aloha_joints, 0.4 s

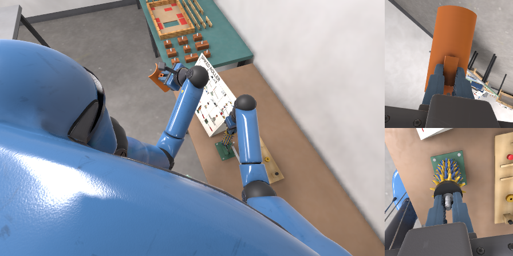R joints -33 23 81 0 -104 -17, 496 51 1005, 0 0 -100, 76 -65 0, 14. L joints 2 8 121 -57 -103 -106, 470 408 1200, 14 82 -56, -95 -5 -32, 17. Torso joints 842. Base. Camera 84 33 1747, 39 23 -89, 51 -86 0
[0.027, 0.148, 2.108, -0.992, -1.802, -1.857, 0.19, -0.570, 0.404, 1.413, 0.002, -1.816, -0.296, 0.15, 0.842, 0.000, 0.000, 0.000]

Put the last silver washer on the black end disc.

[0.026, 0.148, 2.109, -0.993, -1.802, -1.857, 0.10, -0.570, 0.405, 1.407, 0.002, -1.811, -0.297, 0.43, 0.842, 0.000, 0.000, 0.000]
